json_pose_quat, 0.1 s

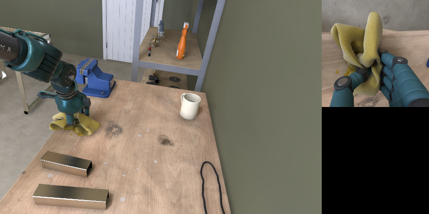R 636 -190 26, 34 0 -94, 94 3 34, 0, tips 0 -13 143, 35 -4 144, 12 3 148, -12 2 147, -35 -4 144. Camera 10 -494 552, 83 -1 -56, 7 -99 13
{"arm": {"position": [0.636, -0.190, 0.026], "rotation": [0.124, 0.687, 0.705, 0.124], "gripper": 0.000, "thumb": [0.000, -0.013, 0.143], "index": [0.035, -0.004, 0.144], "middle": [0.012, 0.003, 0.148], "ring": [-0.012, 0.002, 0.147], "little": [-0.035, -0.004, 0.144]}}

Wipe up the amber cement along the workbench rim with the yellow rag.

{"arm": {"position": [0.637, -0.190, 0.025], "rotation": [0.120, 0.687, 0.705, 0.127], "thumb": [0.000, -0.004, 0.140], "index": [0.035, -0.004, 0.145], "middle": [0.012, -0.005, 0.144], "ring": [-0.012, -0.005, 0.145], "little": [-0.035, -0.005, 0.145]}}
